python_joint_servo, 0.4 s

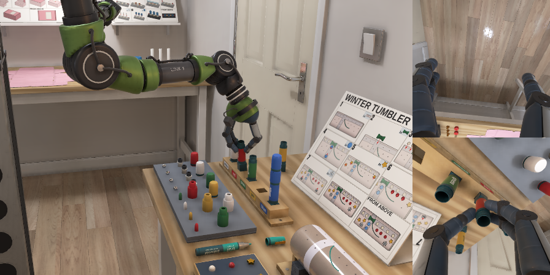R joints -13 1 89 -31 -66 -107, 532 -155 94, 11 15 -98, -65 76 4, 13, tips 0 -15 144, 12 13 146, -12 16 145. L joints 65 31 64 -38 -110 -74, 253 741 198, 0 0 -100, -100 0 0, 126, tips 0 75 145, 12 -74 147, -12 -74 147. Torso joints 802. Base. Camera 22 -1178 519, 34 88 -33, 93 -36 2
right.servo_j([-0.219, 0.024, 1.549, -0.543, -1.153, -1.874])
right.gripper.move(0.013)
right.move_thumb(0.000, -0.015, 0.144)
right.move_index(0.012, 0.013, 0.146)
right.move_middle(-0.012, 0.016, 0.145)
left.servo_j([1.134, 0.550, 1.116, -0.669, -1.922, -1.289])
left.gripper.move(0.126)
left.move_thumb(0.000, 0.075, 0.145)
left.move_index(0.012, -0.074, 0.147)
left.move_middle(-0.012, -0.074, 0.147)
torso.move(0.802)
base.move(0.000, 0.000, 0.000)

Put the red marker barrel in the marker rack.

right.servo_j([-0.229, 0.061, 1.508, -0.557, -1.193, -1.888])
right.gripper.move(0.000)
right.move_thumb(0.000, -0.003, 0.139)
right.move_index(0.012, 0.003, 0.142)
right.move_middle(-0.012, 0.005, 0.142)
left.servo_j([1.134, 0.550, 1.115, -0.669, -1.922, -1.288])
